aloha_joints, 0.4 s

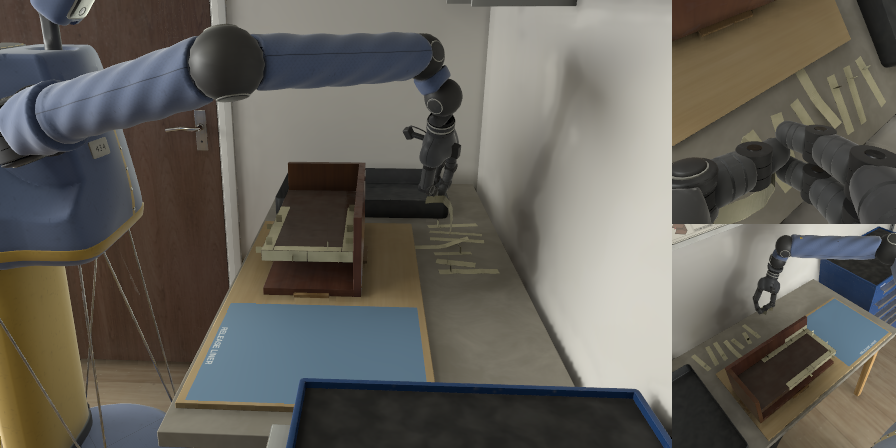R joints 109 26 -107 74 -61 35 89, 951 -44 224, 2 47 -88, 52 75 41, 0, tips 0 -7 176, 15 3 177, -15 4 178. Torso joints 610. Base. Camera 815 -1462 649, -6 94 -34, 100 7 0
[1.904, 0.457, -1.871, 1.293, -1.064, 0.615, 1.561, 0.00, 0.000, -0.007, 0.176, 0.015, 0.003, 0.177, -0.015, 0.004, 0.178, 0.610, 0.000, 0.000, 0.000]

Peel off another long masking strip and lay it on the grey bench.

[1.781, 0.370, -1.879, 0.978, -1.040, 0.747, 1.591, 0.00, 0.000, 0.000, 0.173, 0.015, -0.003, 0.175, -0.015, -0.001, 0.176, 0.609, 0.000, 0.000, 0.000]
